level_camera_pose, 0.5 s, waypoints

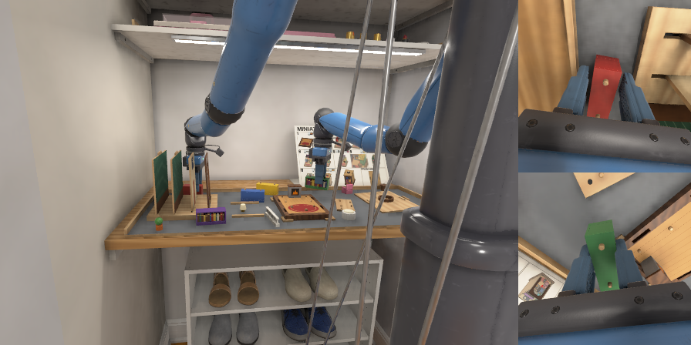R 232 244 982, 0 100 0, -43 0 -90, 29. L -230 285 995, -1 100 0, 1 0 -100, 41. Base. Camera 328, 1 22 98, 100 -2 0
R558561496500600500457500410029 L443571499499600500501500400041 B500500500

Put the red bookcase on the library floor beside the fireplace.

R555560490500600500430500429024 L443571499499600500501500400037
